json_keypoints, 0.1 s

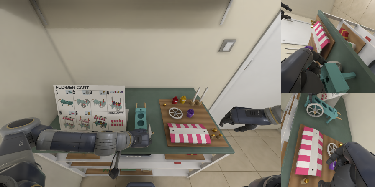R 354 -412 188, 15 -7 -99, 44 90 0, 25, tips 15 19 124, 15 75 125, 7 43 74, -10 40 66, -21 39 60. L 344 -3 86, 52 -2 -86, 3 100 0, 50, tips 15 -2 124, 14 -89 126, 6 -45 63, -10 -43 56, -22 -42 51. Base. Head 0 41. Camera 117 -1 607, 75 0 -66, 0 -100 0
{"right": {"points": [335.5, -403.6, 306.0, 344.0, -432.2, 187.7, 363.7, -392.0, 187.8], "thumb": [14.9, 19.3, 124.1], "index": [14.7, 74.7, 125.0], "middle": [6.6, 43.4, 74.3], "ring": [-9.6, 40.1, 65.6], "little": [-21.1, 39.3, 59.7]}, "left": {"points": [281.7, -1.1, 188.3, 345.0, 31.9, 85.5, 342.6, -38.5, 85.6], "thumb": [14.5, -1.6, 124.4], "index": [14.0, -88.9, 125.5], "middle": [6.1, -45.2, 62.8], "ring": [-10.2, -43.4, 55.7], "little": [-22.0, -41.8, 50.9]}, "base": [0.0, 0.0, 0.000], "head": [0.000, 0.721]}

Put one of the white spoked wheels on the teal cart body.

{"right": {"points": [335.5, -402.4, 306.2, 344.1, -431.1, 187.9, 363.7, -390.9, 188.0], "thumb": [14.8, 19.0, 124.1], "index": [14.7, 75.1, 124.8], "middle": [6.5, 43.5, 74.5], "ring": [-9.7, 40.2, 65.4], "little": [-21.6, 38.7, 59.3]}, "left": {"points": [280.9, -1.4, 187.9, 344.9, 39.5, 85.5, 341.9, -46.8, 85.6], "thumb": [14.5, 9.2, 123.4], "index": [14.5, -101.7, 124.6], "middle": [6.1, -44.2, 68.7], "ring": [-10.2, -40.8, 60.3], "little": [-21.5, -39.7, 54.5]}, "base": [0.0, 0.1, 0.000]}
